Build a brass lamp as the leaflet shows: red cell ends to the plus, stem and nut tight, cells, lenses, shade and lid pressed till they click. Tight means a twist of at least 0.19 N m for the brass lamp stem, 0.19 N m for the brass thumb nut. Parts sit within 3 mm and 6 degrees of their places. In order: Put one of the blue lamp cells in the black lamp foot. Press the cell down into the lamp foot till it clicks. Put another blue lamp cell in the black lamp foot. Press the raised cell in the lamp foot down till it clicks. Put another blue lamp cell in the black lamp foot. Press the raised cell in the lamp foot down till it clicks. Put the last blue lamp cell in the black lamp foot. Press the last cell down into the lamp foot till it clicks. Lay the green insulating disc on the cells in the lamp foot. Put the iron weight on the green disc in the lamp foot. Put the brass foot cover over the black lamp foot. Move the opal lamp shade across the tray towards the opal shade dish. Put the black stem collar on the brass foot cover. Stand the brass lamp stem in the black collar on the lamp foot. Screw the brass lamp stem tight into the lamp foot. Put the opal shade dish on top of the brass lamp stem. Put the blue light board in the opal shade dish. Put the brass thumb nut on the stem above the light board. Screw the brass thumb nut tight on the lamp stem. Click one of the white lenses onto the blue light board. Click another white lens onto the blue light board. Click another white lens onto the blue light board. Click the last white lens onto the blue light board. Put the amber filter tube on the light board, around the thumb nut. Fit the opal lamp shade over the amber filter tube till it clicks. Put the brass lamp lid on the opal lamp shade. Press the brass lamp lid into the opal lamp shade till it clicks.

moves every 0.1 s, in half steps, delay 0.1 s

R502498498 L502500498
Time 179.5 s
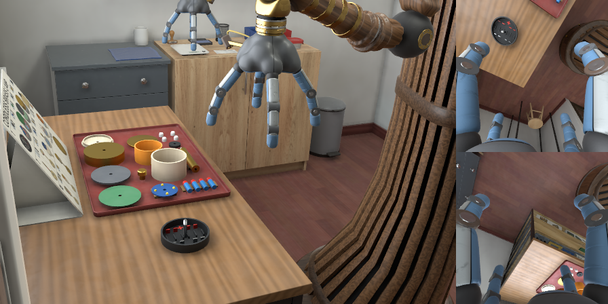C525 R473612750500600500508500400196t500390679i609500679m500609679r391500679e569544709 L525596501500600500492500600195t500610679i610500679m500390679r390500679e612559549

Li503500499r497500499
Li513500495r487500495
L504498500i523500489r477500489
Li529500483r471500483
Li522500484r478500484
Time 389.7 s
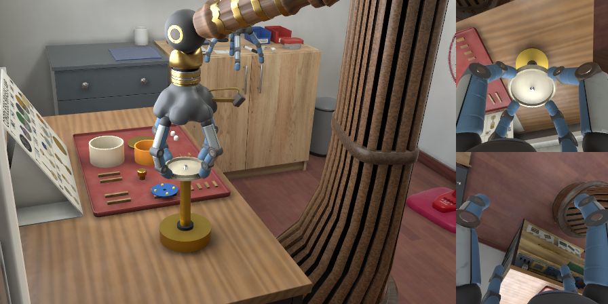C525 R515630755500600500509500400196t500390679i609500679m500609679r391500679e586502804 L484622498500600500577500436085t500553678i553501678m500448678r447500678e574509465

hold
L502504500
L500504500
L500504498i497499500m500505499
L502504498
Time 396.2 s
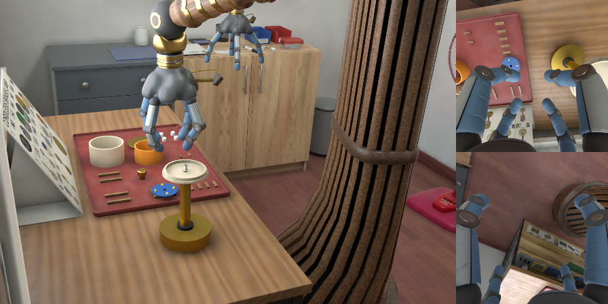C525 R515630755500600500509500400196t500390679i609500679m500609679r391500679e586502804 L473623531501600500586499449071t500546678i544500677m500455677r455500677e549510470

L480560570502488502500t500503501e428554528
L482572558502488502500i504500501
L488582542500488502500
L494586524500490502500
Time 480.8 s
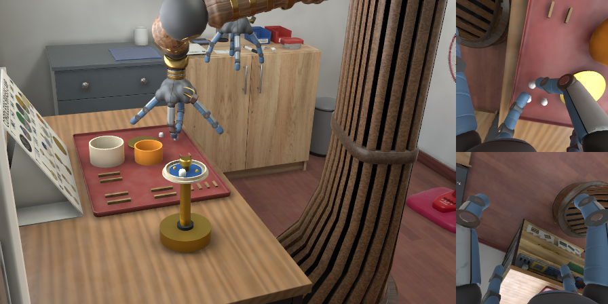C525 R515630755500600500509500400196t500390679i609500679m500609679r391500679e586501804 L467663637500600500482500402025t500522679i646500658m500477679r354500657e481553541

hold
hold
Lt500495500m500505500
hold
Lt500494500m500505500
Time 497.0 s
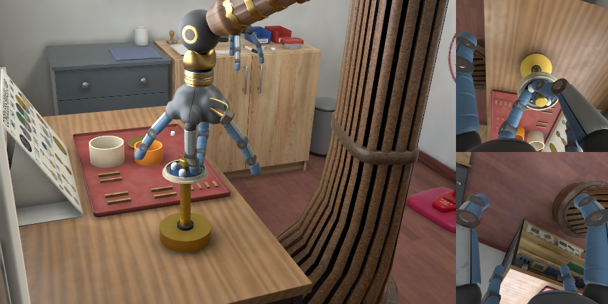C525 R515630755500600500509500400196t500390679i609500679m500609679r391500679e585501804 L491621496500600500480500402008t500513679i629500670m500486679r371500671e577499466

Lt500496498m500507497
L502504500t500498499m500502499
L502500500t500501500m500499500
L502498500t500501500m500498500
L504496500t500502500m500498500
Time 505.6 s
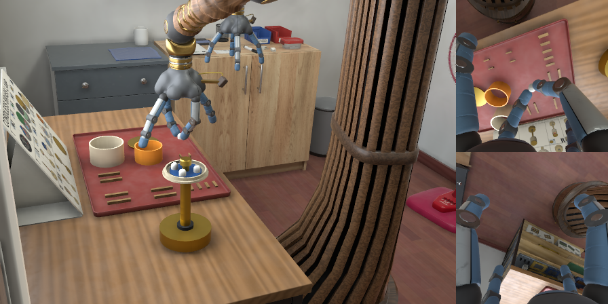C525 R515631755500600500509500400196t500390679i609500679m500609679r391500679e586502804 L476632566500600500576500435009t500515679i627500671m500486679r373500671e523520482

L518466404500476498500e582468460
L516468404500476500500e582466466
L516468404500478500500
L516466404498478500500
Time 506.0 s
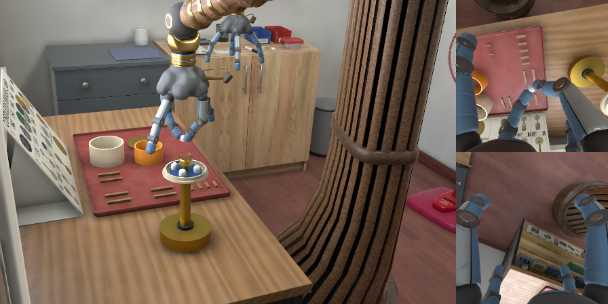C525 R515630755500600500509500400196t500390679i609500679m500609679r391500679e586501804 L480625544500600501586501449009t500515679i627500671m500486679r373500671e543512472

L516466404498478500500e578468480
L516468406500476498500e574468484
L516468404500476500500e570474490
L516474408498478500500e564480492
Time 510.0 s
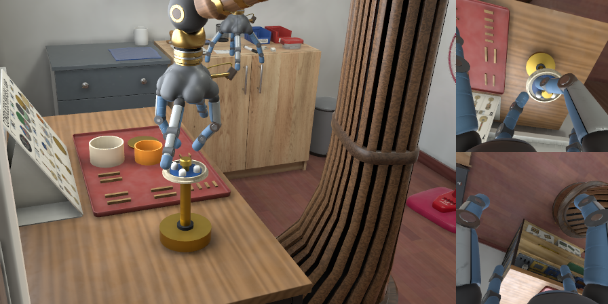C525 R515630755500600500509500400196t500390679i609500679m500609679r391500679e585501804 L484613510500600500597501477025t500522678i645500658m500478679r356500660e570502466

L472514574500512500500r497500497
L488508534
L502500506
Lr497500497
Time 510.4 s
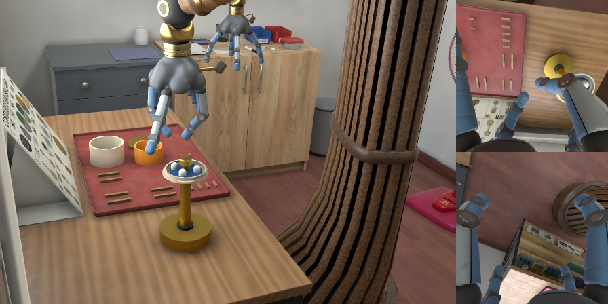C525 R514631755500600500509500400196t500390679i609500679m500609679r391500679e585501804 L477615525500600500595500469025t500522678i646500658m500478679r358500661e556504469

hold
Lr497500497
Lr497500497
L500500502r497500497
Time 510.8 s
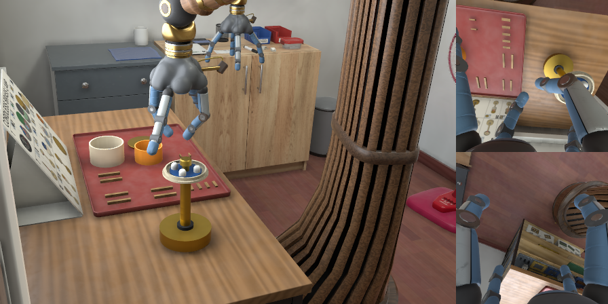C525 R515630755500600500509500400196t500390679i609500679m500609679r391500679e586501804 L478615525500600500595500470025t500522678i646500658m500478679r360500663e557504469

Lr497500497
L502498500r497500497
hold
Lr495500496
Lt500501501r489500491
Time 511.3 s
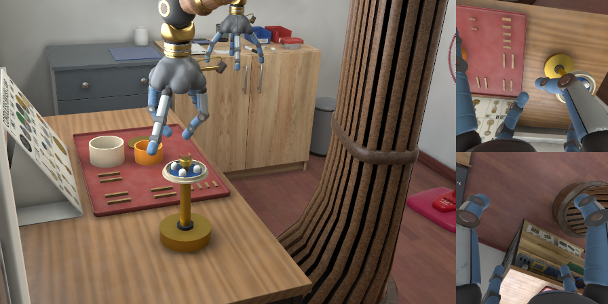C525 R515630755500600500509500400196t500390679i609500679m500609679r391500679e586501804 L478615525500600500595500470025t500522678i646500658m500478679r363500665e556504469

Lt500513505i495500504m500488504r494500495
Lt500537509i484500512m500459509r510500507
Lt500557506i473500517m500440506r525500515
Lt500563497i471500516m500429495r529500515
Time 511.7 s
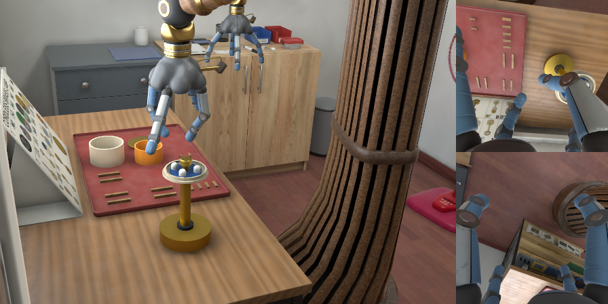C525 R515630755500600500509500400196t500390679i609500679m500609679r391500679e585501804 L478615525500600500595500470056t500538684i640500663m500463684r361500663e556504469

Lt500546493i479500510m500449491
Lt500528493r509500503
Lt500514496
Lt500507498
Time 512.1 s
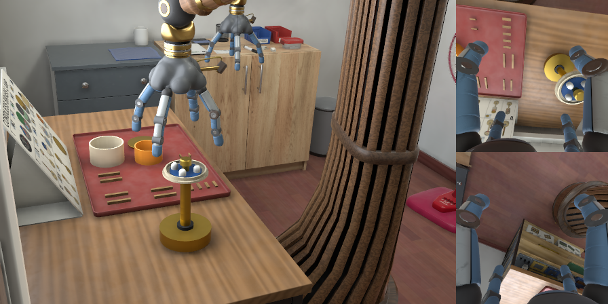C525 R515630755500600500509500400196t500390679i609500679m500609679r391500679e585501804 L478615525500600500595500470192t500605681i611500679m500393680r389500678e556504469

Lt500503499
L500502508t500490500i495500500m500504500r505500500
L492510526500504500500t500486500i490500500m500510500r510500500
L484518548500508500500i489500500m500512500r512500500
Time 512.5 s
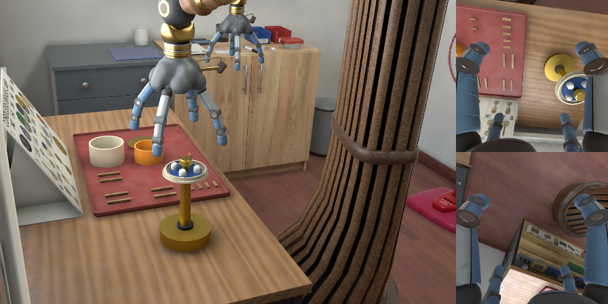C525 R515630755500600500509500400196t500390679i609500679m500609679r391500679e585501804 L478615526500600500595500470195t500608679i608500679m500392679r392500679e556504469

L476524568500510500500t500493500i489500500m500511500r511500500e428522522
L470530580500512500500t500495500i489500500m500511500r511500500e414524530
L470532588500514500500t500495500i489500500m500511500r511500500e412532534
L470532590500514500500t500495500i489500500m500511500r512500500e410536540
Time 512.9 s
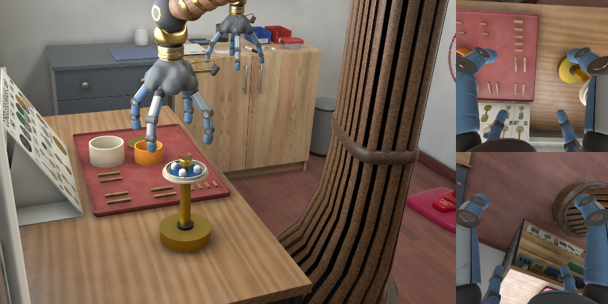C525 R515630755500600500509500400196t500390679i609500679m500609679r391500679e585501804 L472621539500600500593500462168t500595679i593500679m500407679r407500679e541509473

L470532588500514502500t500493500i489500500m500511500r512500500e412536546
L470532588500514502500t500492500i489500500m500511500r512500500e416536548
L470532588500514502500t500492500i489500500m500511500r512500500e420538552
L470532588500514502500t500492500i489500500m500512500r512500500e422538558
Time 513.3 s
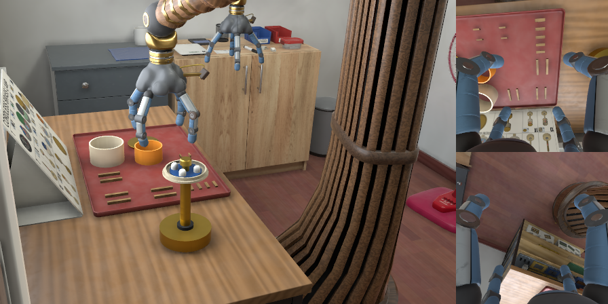C525 R515630755500600500509500400196t500390679i609500679m500609679r391500679e586501804 L465628559500600500588500453146t500586679i579500679m500421679r422500679e522517483

L470532588500512500500t500491500i489500500m500512500r512500500e426536560
L468530588502512500500t500491500i488500500m500512500r512500500e430536564
L470534588502514502500t500491500i488500500m500512500r511500500e436538566
L472538584500514502500t500490500i495500500m500505500r505500500e440536568
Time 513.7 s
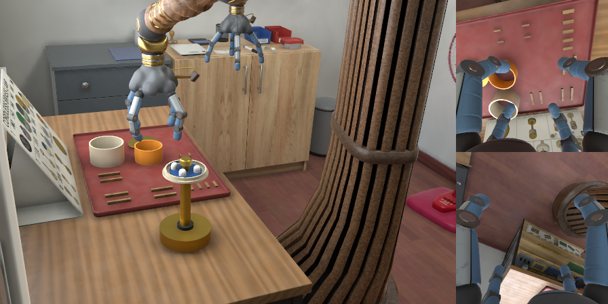C525 R515630755500600500509500400196t500390679i609500679m500609679r391500679e586501804 L457636579501600500583499444120t500575679i566500679m500435679r436500679e505524496

L474538578500512502500t500488500i494500500m500505500r504500500e446540570
L478540562500510502500t500488500e458538560
L488542538502506502500t500497499i492500499m500508499r508500499e476534538
L496534516502504502500t500498500i499500500m500501500r501500500
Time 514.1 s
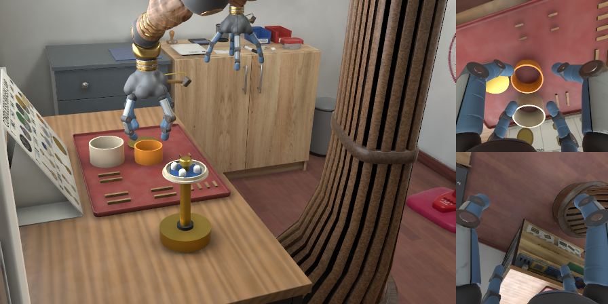C525 R515630755500600500509500400196t500390679i609500679m500609679r391500679e586501804 L451645597501600499577499436099t500561679i558500679m500443679r443500679e493533511

L500514502t500497500
Li502500500
hold
hold
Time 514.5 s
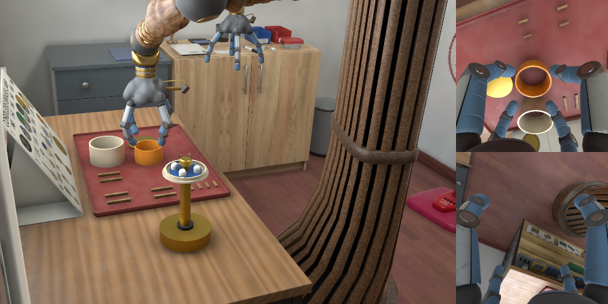C525 R515630755500600500509500400196t500390679i609500679m500609679r391500679e586501804 L450649599500600500576500435093t500557679i556500679m500444679r444500679e492536513

hold
L502500498
L504498496
hold
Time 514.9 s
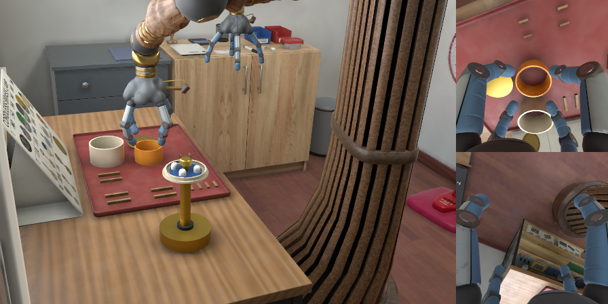C525 R515630755500600500509500400196t500390679i609500679m500609679r391500679e586501804 L450649599500600500576500435093t500556679i556500679m500444679r444500679e492536513

hold
hold
L502520496
L502540494
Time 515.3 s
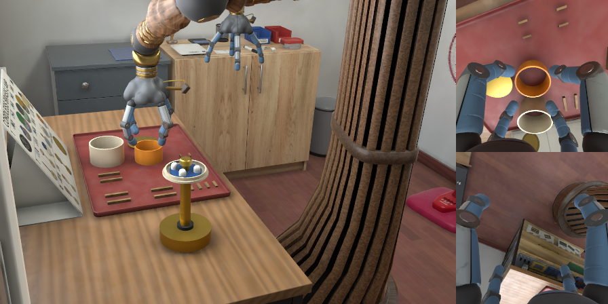C525 R515630755500600500509500400196t500390679i609500679m500609679r391500679e586501804 L450649599500600500576500435093t500556679i556500679m500444679r444500679e492536513

L502544496
L502534498e498520508
L504520498e496508508
hold
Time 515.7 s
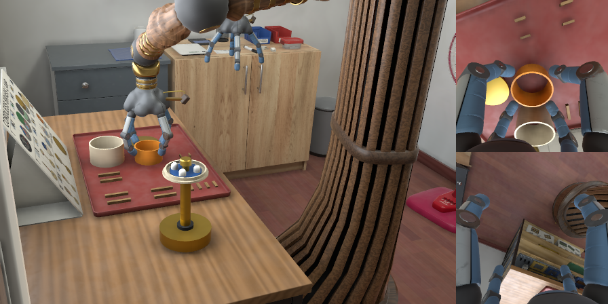C525 R515630755500600500509500400196t500390679i609500679m500609679r391500679e586501804 L450658598500600500576500435093t500556679i556500679m500444679r444500679e492541514

hold
Lt500497500i497500500m500503500r503500500
Lt500491500i491500500m500509500r509500500
Lt500488500i488500500m500513500r512500500
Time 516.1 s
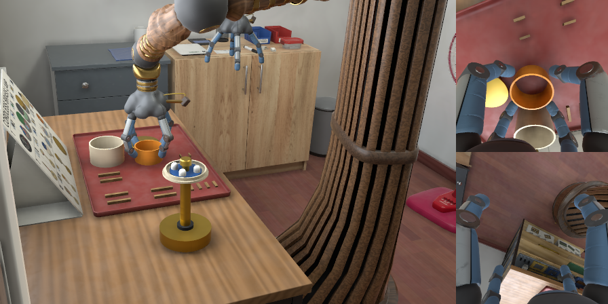C525 R515630755500600500509500400196t500390679i609500679m500609679r391500679e586501804 L450659598500600500576500435092t500556679i556500679m500444679r445500679e492541514

Lt500499500i498500500m500502500r502500500
Lt500497498i495500498m500505498r505500498
Lt500493497i491500496m500510496r510500496
Lt500491497i489500496m500512496r512500496
hold
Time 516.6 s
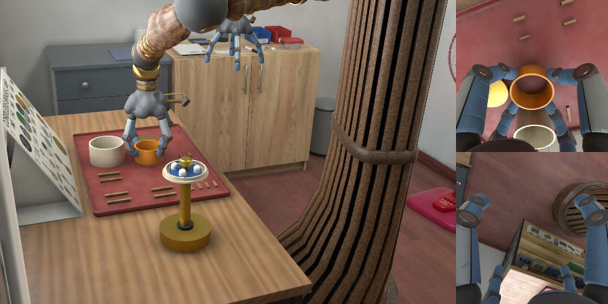C525 R515630755500600500509500400196t500390679i609500679m500609679r391500679e586501804 L450659598500600500576500435077t500549678i549500678m500452679r452500678e492541514

Lt500493498
L502496498
L502492496
L506478488
L510464474
L518454450
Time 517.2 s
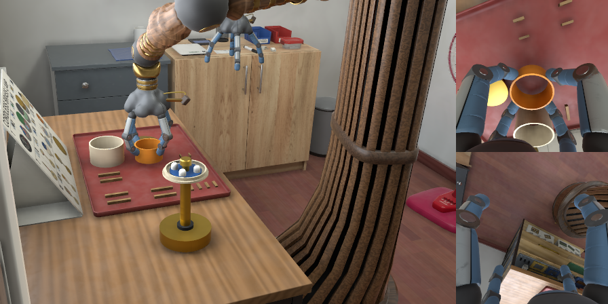C525 R515630755500600500509500400196t500390679i609500679m500609679r391500679e586501804 L450657597500600500576500435077t500548678i548500678m500452678r452500678e492540513

L524450430e540458440
L530450420e546454438
L530450418e550454440
L528450418e556456438
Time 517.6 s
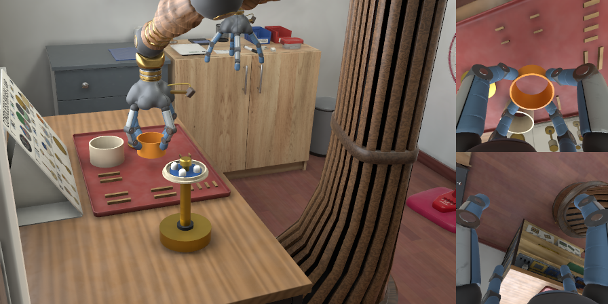C525 R515630755500600500509500400196t500390679i609500679m500609679r391500679e586501804 L455646584499600500576500435077t500548678i548500678m500452678r452500678e501531501

Re494500502 L528450416e560454444
L530452416e562456448
L530452416e566456450
L530452416e568454454
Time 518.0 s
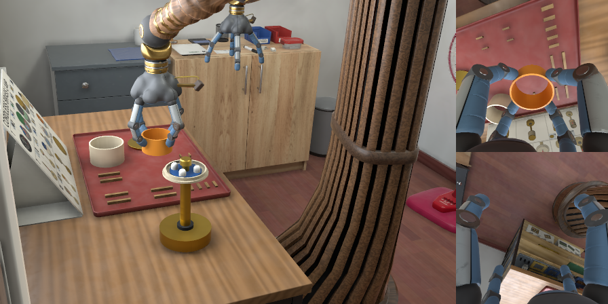C525 R515630755500600500509500400196t500390679i609500679m500609679r391500679e586501804 L461635565499600500576501435077t500548678i548500678m500452678r452500678e515520487

L530452416e570456458
L530452416e574458462
L530452416e576458466
L530452418e576460470
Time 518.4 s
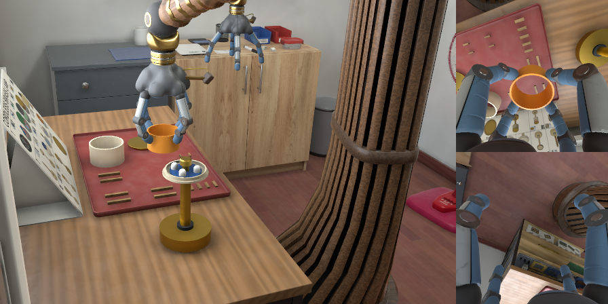C525 R515630755500600500509500400196t500390679i609500679m500609679r391500679e586501804 L468625547499600500576501435077t500548678i548500678m500452678r452500678e532510477

L530450418e578458474
L530452416e576462480
L530452418e574466484
L530452418e576468486
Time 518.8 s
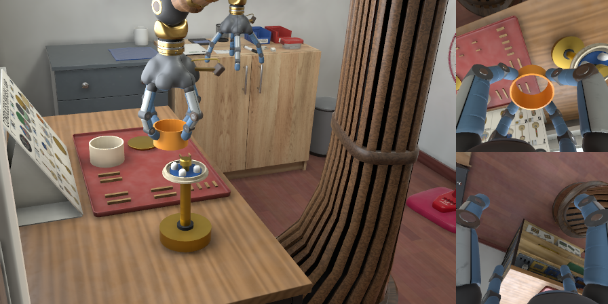C525 R515630755500600500509500400196t500390679i609500679m500609679r391500679e586501804 L474614529499600500576501435077t500548678i548500678m501452678r452500678e551501471

L528452416e574470490
L530458414e568476494
L530470416e564484494
L528504428e548506492
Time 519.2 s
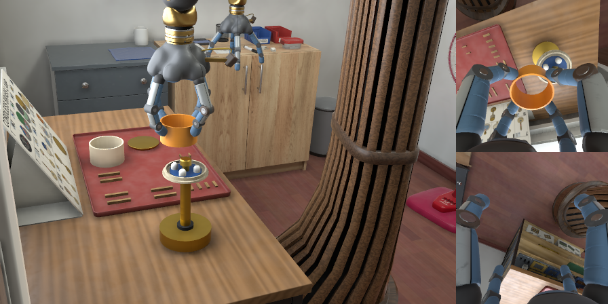C525 R515630755500600500509500400196t500390679i609500679m500609679r391500679e585501804 L481604510500600500576500435077t500548678i548500678m501452678r452500678e569494469

L522536444e528524490
L510548470e504530492
L502542490e492526494
L502524502e490514498
